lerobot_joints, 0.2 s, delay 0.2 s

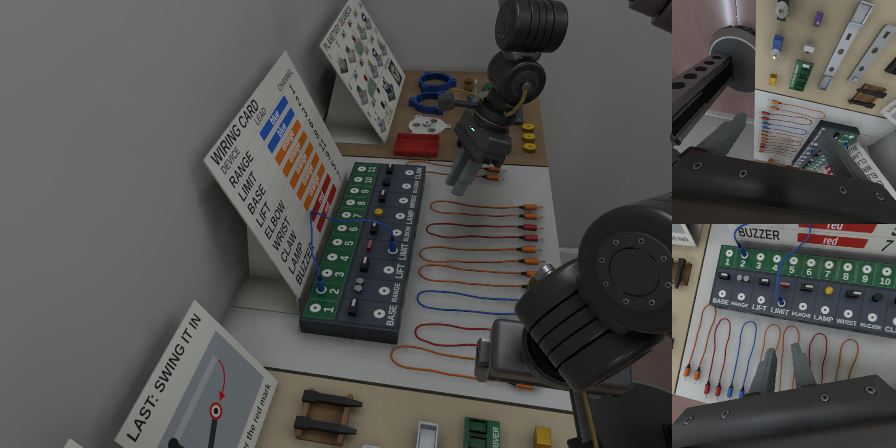R joints 111 12 -108 123 -66 -14 -4, 486 -53 172, 37 17 -91, 40 -92 0, 22. L joints 139 76 -125 123 -76 34 51, 379 392 244, 0 -42 -91, 100 0 0, 100. Torso joints 710. Base. Camera 469 762 739, 23 -75 -63, -97 -23 -8
{"right_j1.pos": 110.8, "right_j2.pos": 12.4, "right_j3.pos": -108.2, "right_j4.pos": 123.1, "right_j5.pos": -65.8, "right_j6.pos": -14.3, "right_j7.pos": -4.2, "right_grip.pos": 20, "left_j1.pos": 139.0, "left_j2.pos": 75.9, "left_j3.pos": -124.5, "left_j4.pos": 122.6, "left_j5.pos": -75.8, "left_j6.pos": 33.5, "left_j7.pos": 51.0, "left_grip.pos": 91, "t1.pos": 709.9, "forward.pos": 0.0, "left.pos": 0.0, "turn_left.pos": 0.0}

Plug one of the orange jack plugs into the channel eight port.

{"right_j1.pos": 110.2, "right_j2.pos": 9.6, "right_j3.pos": -108.2, "right_j4.pos": 120.5, "right_j5.pos": -67.5, "right_j6.pos": 2.9, "right_j7.pos": 1.4, "right_grip.pos": 20, "left_j1.pos": 139.0, "left_j2.pos": 76.0, "left_j3.pos": -124.6, "left_j4.pos": 122.6, "left_j5.pos": -75.8, "left_j6.pos": 33.5, "left_j7.pos": 51.1, "left_grip.pos": 91, "t1.pos": 710.1, "forward.pos": 0.1, "left.pos": 0.0, "turn_left.pos": 0.0}
